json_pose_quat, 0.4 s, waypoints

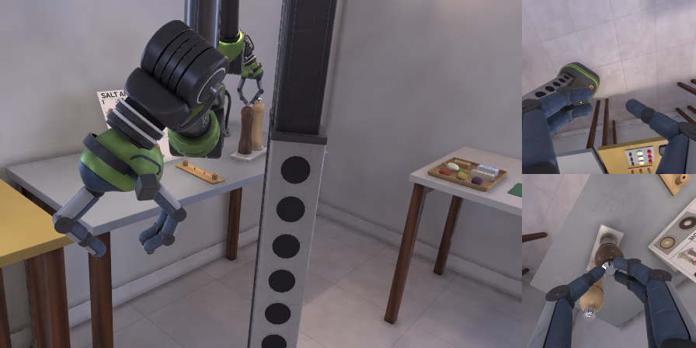R 8 -783 248, 1 0 -100, 100 7 1, 13, tips 0 -16 146, 12 14 146, -12 15 147. L 119 552 312, 0 0 -100, 87 50 0, 42, tips 0 30 129, 12 -29 131, -12 -29 131. Base. Camera -26 1031 605, -2 -94 -35, -100 -1 9
{"right": {"position": [0.008, -0.783, 0.248], "rotation": [0.005, 0.683, 0.731, 0.004], "gripper": 0.013, "thumb": [0.000, -0.016, 0.146], "index": [0.012, 0.014, 0.146], "middle": [-0.012, 0.015, 0.147]}, "left": {"position": [0.119, 0.552, 0.312], "rotation": [0.001, 0.501, 0.865, -0.001], "gripper": 0.042, "thumb": [0.000, 0.030, 0.129], "index": [0.012, -0.029, 0.131], "middle": [-0.012, -0.029, 0.131]}, "base": [0.000, 0.000, 0.000]}

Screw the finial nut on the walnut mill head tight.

{"right": {"position": [0.006, -0.782, 0.247], "rotation": [-0.001, 0.826, 0.564, 0.002], "gripper": 0.012, "middle": [-0.012, 0.014, 0.146]}, "left": {"position": [0.119, 0.551, 0.313], "middle": [-0.012, -0.028, 0.131]}}
